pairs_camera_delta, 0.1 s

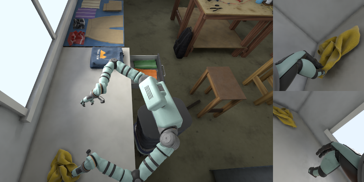R -370 104 1046, -22 56 80, -93 13 -35, 42, tips 13 12 104, 18 66 105, 4 67 105. L -390 541 904, -27 62 74, 81 -27 52, 0, tips 13 -31 105, 18 -43 106, 3 -41 106. Base. Camera 1932, 6 -53 -85

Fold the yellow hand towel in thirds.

R: position x=+0 y=+0 z=+0 grip=+1 thumb thumb_x=+0 thumb_y=+0 thumb_z=+0 index index_x=+0 index_y=+0 index_z=+0 middle middle_x=+0 middle_y=+0 middle_z=+0 | L: position x=+0 y=-6 z=-5 rotation rx=+0.2 ry=+0.6 rz=+0.3 thumb thumb_x=+4 thumb_y=-37 thumb_z=-21 index index_x=-3 index_y=+26 index_z=-15 middle middle_x=+1 middle_y=+13 middle_z=-8 | base forward=+0 left=+0 turn_left=+0.0
